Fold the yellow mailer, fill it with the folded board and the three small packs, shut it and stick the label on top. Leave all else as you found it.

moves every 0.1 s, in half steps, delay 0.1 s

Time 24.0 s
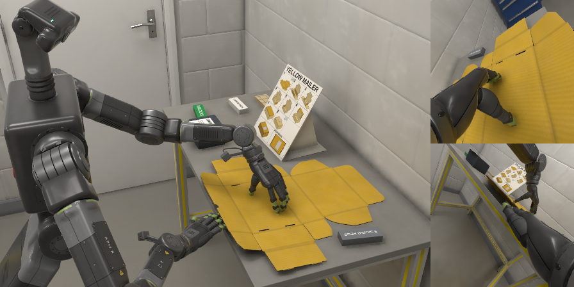C531 R483756531523591536548458577029t556604574i526642600m504653602r484643600l460622586e448700422 L534745569500600501433500574096t514512623i521394624m501392625r487393622l472396602e444694604

R527468509494500503500r497504495l500501499 L492512503t502500500m503503501
R529468509494500503500r497504495 Lt503499500m503504501
R533470511496500502500r496504495 Lm504504501
R533476511496500502500l500502498 L492512503
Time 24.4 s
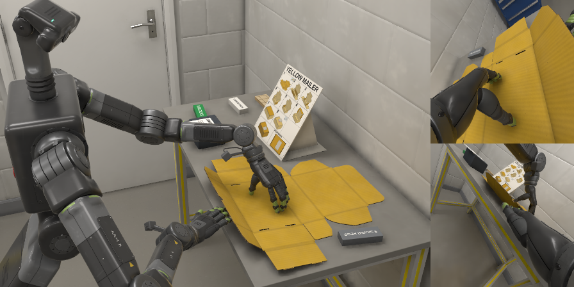C531 R488751532521592532549461578029t556604574i526642600m504653602r484643599l460622586e456695423 L534745569500600501433499574096t514513622i521394624m502392625r487393622l472396602e444694604

R537482511496500502500r495505494
R539484512496500502500r495505494 Lt504499501m503505501
R535488513496500504500
R529492511i500501499r494505494l500499501 Lt504499500m503506501
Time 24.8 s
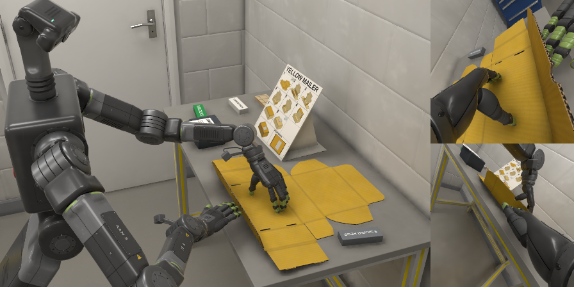C531 R494748534519593530549464579029t556604574i526642599m504653602r484643599l460624584e461692425 L534745570500600501433499574096t514512623i521394624m504392625r487393622l472396602e444694604

R523496508496502502500i500502497r494505493
R515496507i500501498r494505493
Lt504498501
R506496501i500501499r495504495 Lt504496501
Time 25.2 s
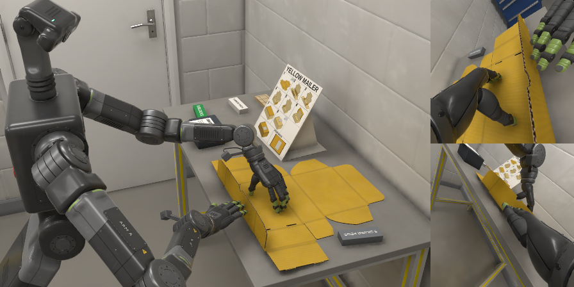C531 R497747535518594529550466580028t556604574i526641600m504653602r483645597l460623585e465690427 L534745570500600500433500574096t516512622i521394624m505393625r487393622l472396602e444694604

Ri500501499 Lt502495501m501506501
Ri500501498 Lt501497501
Ri501502497r495503496
Lt499498500
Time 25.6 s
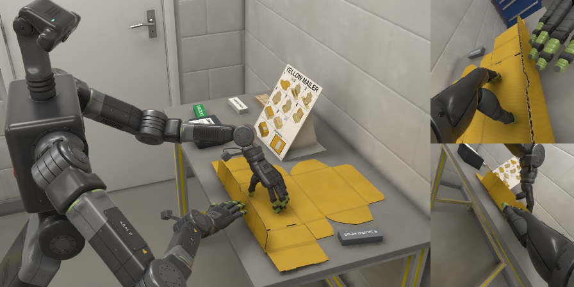C531 R497747535518594529550466580028t556604574i526641600m504653602r482646596l460623585e465690427 L534745569500600500433500574096t518509623i521394624m505393625r487393622l472396602e444694604

Rr495502497 Lt499499500m501506502
Rr496502497 Lt499499500
Rr496502498 Lt499498501
Lt499498500m500506501
Rr496501498
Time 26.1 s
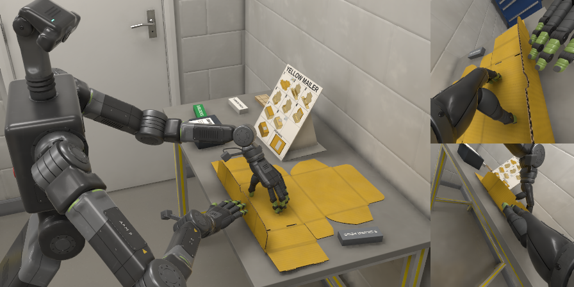C531 R497747535518594529550466580029t556604574i527643597m504653602r482646596l460623585e465690427 L534745569500600500433500574096t517509623i521394624m505394625r487393622l472396602e444694604

Rr497499500 Lt499499500
Rr497499501 Lt499503500
Rr496504494 L494508505t499505500
L494508503
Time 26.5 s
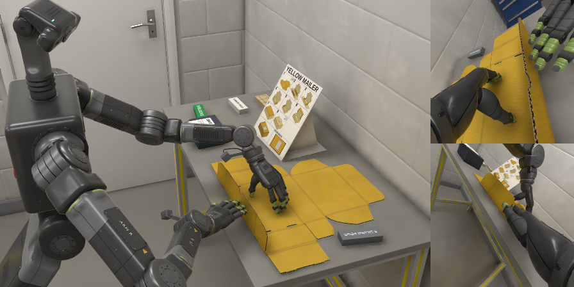C531 R497747535518594529549466580029t556604574i527643597m504653602r482642601l460623585e465690427 L534745569500600500433500574096t516508623i521394624m504394625r487393622l472396602e444694604

L494508503
Rr497505492 Lm501503501
Rr497505492
Rr497505491 L494512503m501502501
Rr497505491 L494516503
Rr497505491 L492518503m501501501
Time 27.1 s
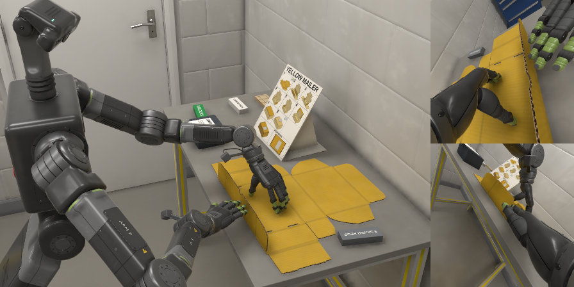C531 R497747535518594528550466580029t556604574i527643597m504653602r482644599l460623585e465690427 L534746569500600500433500574096t515512623i521394624m504396625r487393622l472396602e443695604

Rr498505491 L492520503
Rr498504491 L492522503
Lm500500501
Rr498503492 L492524503
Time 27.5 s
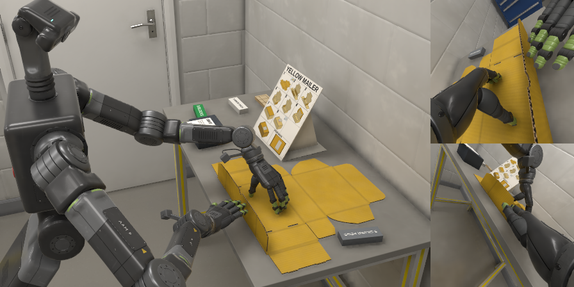C531 R497747535518594528550466580029t556604574i527643597m504653602r482646595l460623585e465690427 L534746569502600499433502574096t515512623i521394624m504396625r487393622l472396602e443695604

Rr498505490 Lm500499501
Rr498503496
Lm500498502
Rr498501501 L494524503
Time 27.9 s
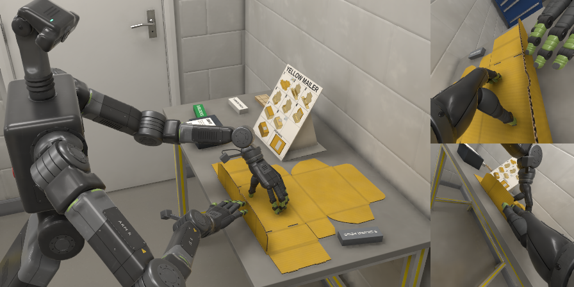C531 R497747535518594528550466580029t556604574i527643597m504653602r482648590l460623585e465690427 L534746569502600499433502574096t515512623i521394624m504396625r487393622l472396602e443695604

Rr498501501
Rr498500501 Lm500497501
Rr499500501
R506500503r499500501 Lm500496501
R510500503r499499502 L494526503
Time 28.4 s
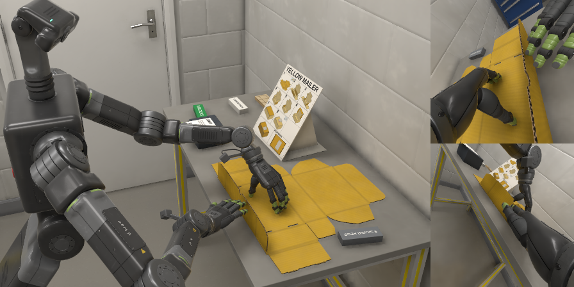C531 R497747535519594529550466580029t556604574i527643597m504653602r482648592l460623585e465690427 L534746569502600499433503574096t515512623i521394624m504396625r487393622l472396602e443695604

R516500504498500502500 Lm500495501
R521500506r499498503
R523498508498502502500 Lm500495501
R523500508498502504500r498500501 Lm500494501
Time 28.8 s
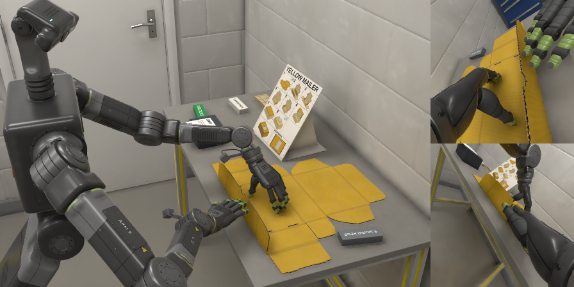C531 R499746535519594528550466580029t556604574i527643597m504653602r482647595l460623585e467689428 L534746570502600499433503574096t515512623i521394624m504395626r487393622l472396602e443695604

R525504508r498499501 Lt500501500
R527506509498500502500 Lm499494500
R523508510r498500499
R521510506r498499501 Lm500498500
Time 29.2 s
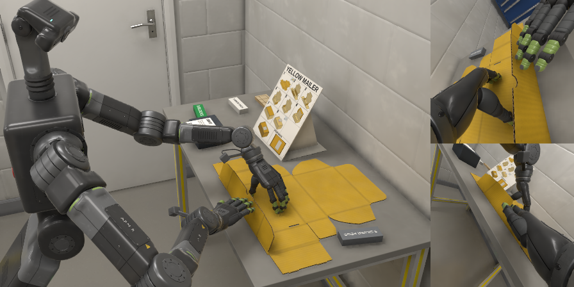C531 R503746537518594528550467580029t556604574i527643597m504653602r482646596l460623585e469688430 L534746570502600499433503574096t515512623i521394624m504392626r487393622l472396602e443695604

R516508504r499499501
R513506505r499499502 Lm500499501
R508504503 Lm500500501
Rr498499502
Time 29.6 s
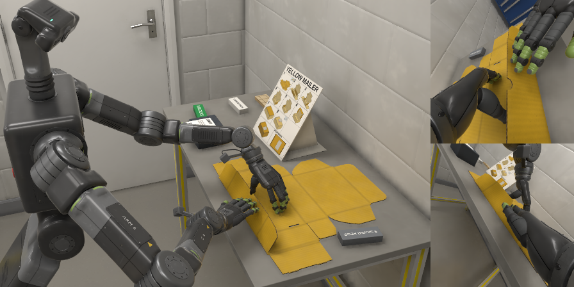C531 R506747538518594528550467580029t556604574i527643597m504653602r483645597l460623585e470688431 L534746570502600499433502574096t515512623i521394624m504391625r487393622l472396602e443695604

Rr498500500 Lt501500500
Rr498499501 Lm500501501
hold
Rr498500500 L492526501
Lm500502502
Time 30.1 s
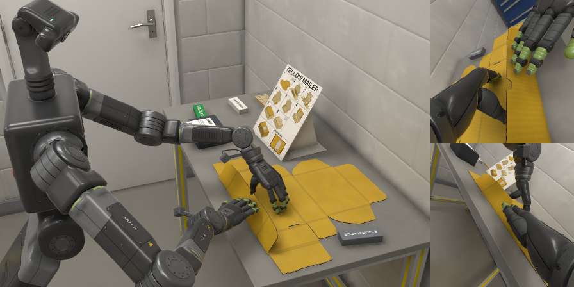C531 R506747538518594528550467580029t556604574i527643597m504653602r483645598l460623585e470688431 L534746569502600499433502574096t515513623i521394624m504392624r487393622l472396602e443695604

Lt501499500
Rr498500499
R500502500 L492526503t502498500m501502502
R496502498r497499499 Lt502497501m501503502
R485500493r497500498
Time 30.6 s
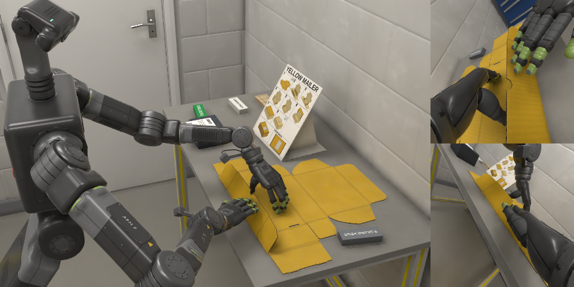C531 R506747538518594528550467580029t556604574i527643597m504653602r483644599l460623585e470688431 L534746569502600499433503574096t515513622i521394624m504392625r487393622l472396602e443695604

R475500486r498500497e493494485 Lt501496501m500504502
R466498481498502502500r498501496 Lt501495501
R462496476r498502495
R459498472r498503495 Lt501495501m500505503
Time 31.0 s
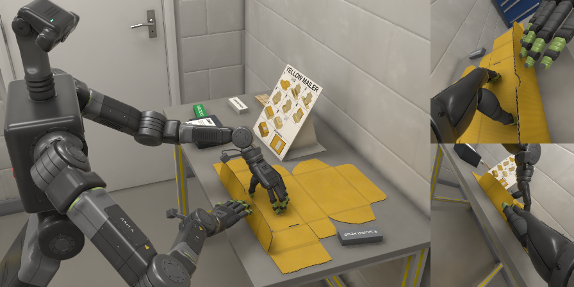C531 R500747535518594527551467580029t556604574i527643597m504653602r482645596l460623585e468688428 L534746569502600499433503574096t516511623i521394624m504392625r487393622l472396602e443695604

R459498468r499500499 Lt501497500
R461500466r499499501
R462500461r500499502 Lt500499500m501506502
R468500463500500502500r501502500
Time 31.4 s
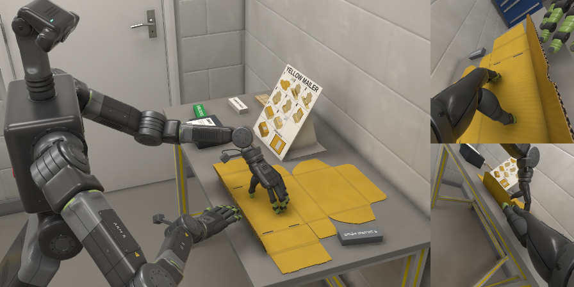C531 R492746527518595527551468580029t556604574i527643597m504653602r481645594l460623585e462687422 L534746569502600499433503574096t516509623i521394624m504392625r487393622l472396602e443695604

R475500464r502501501
R483500471r501498503
R488500481r501498503
R493502491
